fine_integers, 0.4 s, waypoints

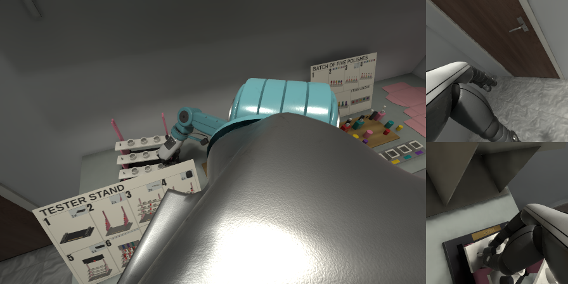R 357 -447 97, 18 -11 -98, 51 86 -1, 4, tips 15 32 124, 16 57 125, 6 44 63. L 443 235 552, 0 0 -100, -100 0 0, 96, tips 15 12 123, 21 -106 124, 4 -106 125. Base. Head -71 50. Camera 47 -73 749, 21 -61 -76, -95 -32 0
35658,-44666,9721,7707,28373,-882,395,1535,3178,12388,1591,5730,12513,634,4417,6344,44293,23532,55173,22221,-22201,8,9600,1520,1199,12310,2119,-10567,12424,411,-10621,12529,0,0,0,-12399,8645

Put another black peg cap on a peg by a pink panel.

35879,-44770,8927,7525,28345,-868,0,1583,4072,12125,1710,4875,12223,626,4413,6326,44281,23529,55148,22214,-22215,-1,9600,1520,1199,12310,2119,-10567,12423,411,-10621,12529,-9,15,-1,-12353,8627
